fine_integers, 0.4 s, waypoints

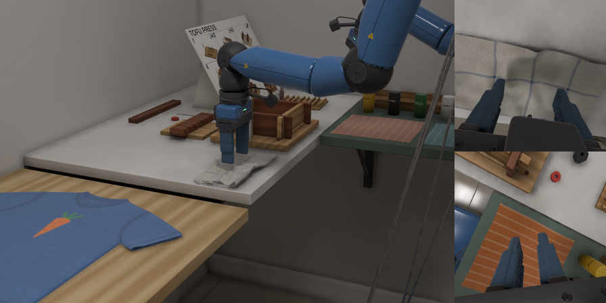R 346 -286 153, 28 -7 -96, 60 -77 23, 22. L 494 146 40, 0 0 -100, 0 -100 0, 66. Base. Camera -119 1388 506, 43 -85 -32, -89 -45 -1
34624,-28592,15313,27849,9880,3669,2237,49356,14599,4009,31409,51,-59,6617,0,0,0

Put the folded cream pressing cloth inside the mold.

34617,-28592,15316,27849,9881,3671,2237,48985,14622,1373,31404,205,-33,6617,-1,-10,-2
